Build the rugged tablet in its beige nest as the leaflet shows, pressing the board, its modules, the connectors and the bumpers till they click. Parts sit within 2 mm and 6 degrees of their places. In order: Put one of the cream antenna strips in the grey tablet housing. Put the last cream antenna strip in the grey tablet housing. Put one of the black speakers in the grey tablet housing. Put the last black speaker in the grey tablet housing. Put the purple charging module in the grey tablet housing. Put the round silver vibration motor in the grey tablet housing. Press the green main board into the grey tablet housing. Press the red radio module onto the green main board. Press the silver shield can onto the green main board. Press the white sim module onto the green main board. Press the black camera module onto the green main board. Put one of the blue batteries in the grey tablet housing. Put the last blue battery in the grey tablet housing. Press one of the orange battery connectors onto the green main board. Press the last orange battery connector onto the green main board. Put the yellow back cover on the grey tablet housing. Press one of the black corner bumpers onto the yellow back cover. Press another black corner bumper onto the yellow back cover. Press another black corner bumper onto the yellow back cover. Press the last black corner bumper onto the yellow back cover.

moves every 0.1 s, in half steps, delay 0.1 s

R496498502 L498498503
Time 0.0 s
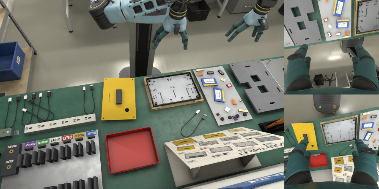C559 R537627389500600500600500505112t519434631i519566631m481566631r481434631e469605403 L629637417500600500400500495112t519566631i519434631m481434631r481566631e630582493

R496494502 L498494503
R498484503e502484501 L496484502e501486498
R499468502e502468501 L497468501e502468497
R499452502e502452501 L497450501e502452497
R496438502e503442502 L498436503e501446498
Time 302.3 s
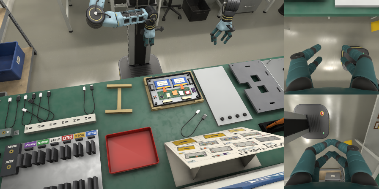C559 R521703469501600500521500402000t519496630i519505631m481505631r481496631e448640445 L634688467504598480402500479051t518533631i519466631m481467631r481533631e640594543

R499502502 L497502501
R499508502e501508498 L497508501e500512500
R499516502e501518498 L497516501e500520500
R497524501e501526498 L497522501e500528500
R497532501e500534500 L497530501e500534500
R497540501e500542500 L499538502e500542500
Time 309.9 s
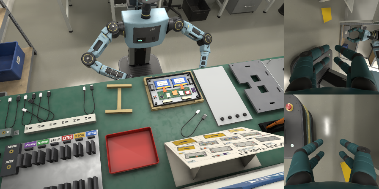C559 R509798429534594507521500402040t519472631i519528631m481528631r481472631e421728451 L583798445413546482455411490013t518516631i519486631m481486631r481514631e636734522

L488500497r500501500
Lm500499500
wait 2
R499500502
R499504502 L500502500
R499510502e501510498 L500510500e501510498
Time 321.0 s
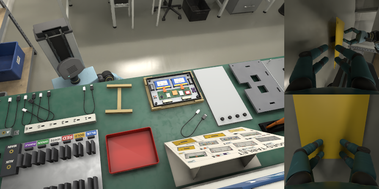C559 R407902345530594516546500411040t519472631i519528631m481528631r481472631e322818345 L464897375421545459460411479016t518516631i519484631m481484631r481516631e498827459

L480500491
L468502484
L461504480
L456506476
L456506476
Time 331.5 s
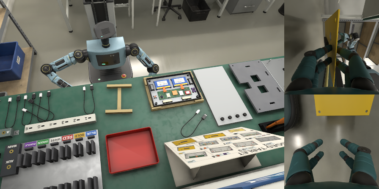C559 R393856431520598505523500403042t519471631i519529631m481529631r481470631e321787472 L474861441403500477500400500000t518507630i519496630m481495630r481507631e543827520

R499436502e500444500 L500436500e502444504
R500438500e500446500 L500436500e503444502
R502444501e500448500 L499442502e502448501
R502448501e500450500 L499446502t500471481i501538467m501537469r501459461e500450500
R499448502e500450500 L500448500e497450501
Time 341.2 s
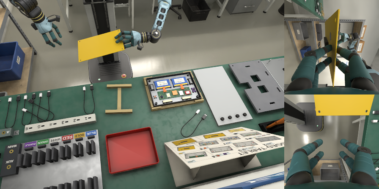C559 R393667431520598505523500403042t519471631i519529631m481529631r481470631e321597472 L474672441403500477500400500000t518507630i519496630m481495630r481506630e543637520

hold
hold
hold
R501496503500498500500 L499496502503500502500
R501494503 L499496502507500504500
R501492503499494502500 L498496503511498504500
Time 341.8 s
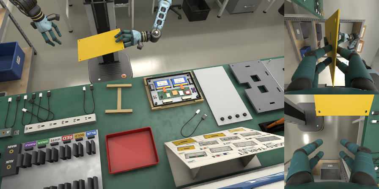C559 R393666431520598505524500403042t519471631i519529631m481529631r481470631e321595472 L474671441403500477500400499000t518507630i519496630m481495630r481506630e543635520

R501490503497490501500 L497498505516496505500
R501486503497486501500 L496498507521494508500
R499484502497484501500 L496498507525492508500
R499482502497482501500 L495498509529492510500
R500480500496478502500 L495498509531490511500
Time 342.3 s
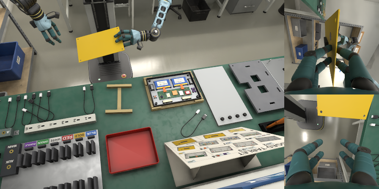C559 R393664431519598505532499405042t519471631i519529631m481529631r481470631e321595472 L474671441404500473504401485000t518507630i519496630m481495630r481506630e543635521

R502478501496476502500 L492500509534488513500
R501476503498472503500 L491500511536488514500
R501474503496470502500 L490500513537486517500i501537470m501536472r501458456
R501474503496468502500 L489498515538486518500
R501474503496466502500 L489500515537484519500
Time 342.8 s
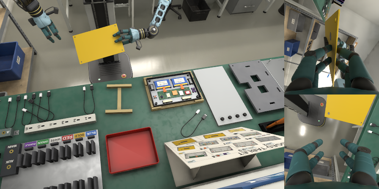C559 R393659431517598506549497413042t519471631i519529631m481529631r481470631e322594471 L472671443406499465516409461000t518507630i519496630m481495630r481506630e545634525

R501474503495466504500 L487500514537484519500i501537470m501536471r501458456
R501474503495464504500 L487500514535482520500
R502474501495464504500 L486500515535482520500
R501474503495462504500 L486500515535480523500
R501474503496460502500 L485500517534480525500
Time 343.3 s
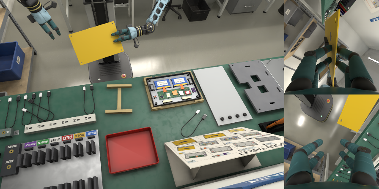C559 R393654431512599507570496429042t519471631i519529631m481529631r481470631e322594469 L469672445412497453534426442000t518507630i519496630m481495630r481506630e545634531

R501476503496460502500 L485500517533480526500
R499478502495460504500 L483500518531478525500
R500480500494460503500 L483500518530478527500
R501482503494460503500 L483500518529478529500
R501486503495460504500 L482500519528478531500i501537471m501536472r501458456
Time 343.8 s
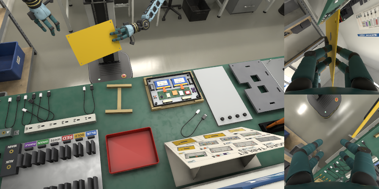C559 R393649431509599506586496450042t519471631i519529631m481529631r481470631e323593468 L467672448420496440553447434000t518507630i519496630m481495630r481506630e543636539

R501488503495462504500 L482500519528478531500i501537471m501536472r501458456
R501492503495462504500 L483500518527476532500i501537471m501536471r501458456
R501494503495464504500 L480500518526476534500
R501496503495464504500 L480500518524476535500
R501498503496466502500 L480500518524476535500
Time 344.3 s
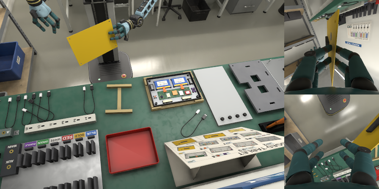C559 R393647431504600504598497479042t519471631i519529631m481529631r481470631e324593466 L463672451434493425575479437000t518507630i519496630m481495630r481506630e536640549

R501498503496468502500e503492495 L480500518521476535500
R501500503496470502500 L480502518521476535500i501537470m501537470r501458456
R501498503496472502500 L480502518518476536500
R501500503496474502500 L483500518517478535500
R501498503497482501500 L487500514511484525500
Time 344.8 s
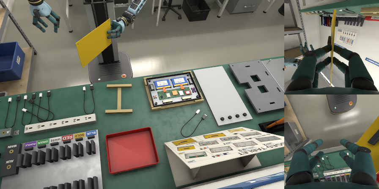C559 R393647431501600502600498502042t519471631i519529631m481529631r481470631e325592466 L459672454451491413586509450000t518507630i519495630m481494630r481505630e524643559

hold
Li501538469m501538469r501459457
hold
hold
hold
Li501538469m501538468r501460458
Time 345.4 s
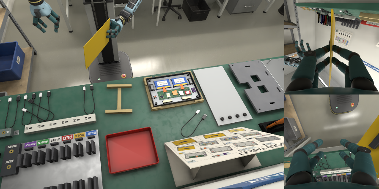C559 R393647431501600502600499508042t519471631i519529631m481529631r481470631e325592466 L458673455456491411588518455000t518506629i519495631m481494631r481505629e518644563

R501498505 L500496504e507498495
Le507498495
hold
R502500504
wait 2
Lt500473482i501538469m501539468r501460459
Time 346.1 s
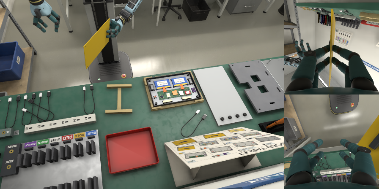C559 R393647432501600502600499508042t519471631i519529631m481529631r481470631e325592466 L457672455456491411588518455000t518506629i519495631m481494631r481505629e519644563

R502498501499496502500 L497500505500496507500
R502498501499490502500 L491502511504490521500
R503500502497486501500 L485504514509484533500
R508500502497486501500 L482502515510480538500i501538468m501539467r501460459
R513500505497488501500 L481502517512478539500
R520498505499490502500 L481500517509478540500
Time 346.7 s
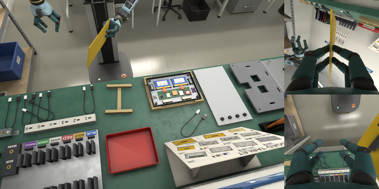C559 R394647431501600501599499514042t519471631i519529631m481529631r481470631e325592465 L456673457464489407587533463000t518506629i519495631m481494631r481505629e512644566

R526498506 L484500516509480540500
R534498506 L484500516506480541500
R539498509 L484500516505482540500
R545498510 L482500515504482541500i501539467m501540465r501460460
R550498510 L483500513502484540500
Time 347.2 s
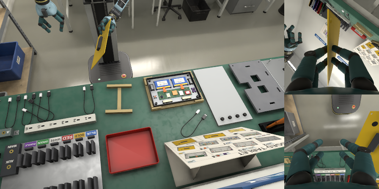C559 R399647432500600500598500519042t519471631i519529631m481529631r481470631e329594461 L452673460482488402578559479000t518506629i519495631m481493631r481504629e500644570

R554500511 L483500513501484542500
R556500512 L486500513499484541500t500474483i501540466m501540464r501461461
R558500511 L486502513499486541500
R562500513 L486500513497488540500
R565500512 L488500512496490542500t500475484i501541465m501541464r501462462
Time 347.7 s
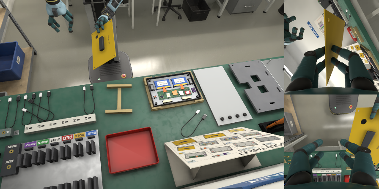C559 R410647434499600501598501519042t519471631i519529631m481529631r481470631e337596453 L449674462498486401558580488000t518505629i519494631m481493631r481504628e491644570

R565502512 L488500512495490541500
R566506513 L489500510495490541500i501541464m501541463r501462463
R566510513 L490500508496492539500
R565512515 L490498508495494536500
R562514513e555508477 L491498507494494534500m501541463r501462464
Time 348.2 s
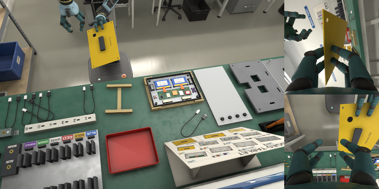C559 R424648436499600501598501519042t519471631i519529631m481529631r481470631e349598446 L447674464510485402532594489000t518505628i519494632m481493631r481503628e486645568

R562516513e554506478 L493500508493494531500
R560518512 L494500506493496528500
R558520511 L494500506493498524500
R554520511 L497498505495498520500t500476485i501542463m501541463r501463465
R550520510 L498498503495500516500
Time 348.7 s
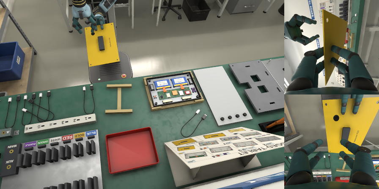C559 R436652438499600501598501519042t519471631i519529631m481529631r481470631e361600441 L445674465517484403512598486000t518505628i519494632m481493631r481503628e483646566

R545518510 L499498502496500511500
R541518510 Li501542463m501542462r501463466
R537516508
R531514507 L501498503
R524510507
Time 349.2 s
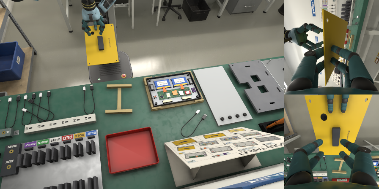C559 R446657440499600501598500519042t519471631i519529631m481529631r481470631e371603440 L445674465519484403503599484000t518505629i519494632m481493631r481504628e482646565

R516508505
R510504503 Lt501476486i501542462m501542462r501463467
hold
hold
hold
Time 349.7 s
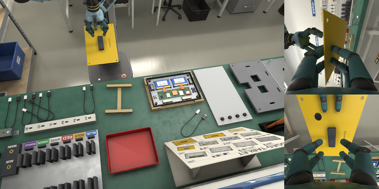C559 R450658440500600500598500519042t519471631i519529631m481529631r481470631e374604440 L445674465519484403503599484000t518505629i519494632m481493631r481504628e483646566

Li501542461m501542461 B501501500
B506505500
B513510500
Lr501464468 B520515500
B526520500
B533525500
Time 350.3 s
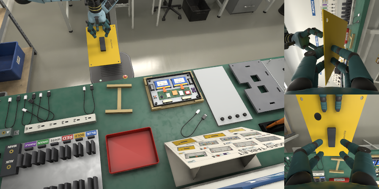C559 R454658437500600500598500519042t519471631i519529631m481529631r481470631e379604436 L449674462518483403503599484000t518505629i519494632m481493631r481504628e488646561

L503500499 B538530500
Lt500477486i501542460m501542460r501464469 B542533500
B546536500
B550539500
B552541500
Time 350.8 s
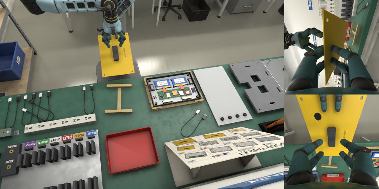C559 R476658419500600500598500519042t519471631i519529631m481529631r481470631e400604419 L471674444519484403503599484000t518505629i519494631m481493631r481504628e508646544

B554542501
B555542501
Lm501542459r501464470 B555542500
B554542500
B552541500
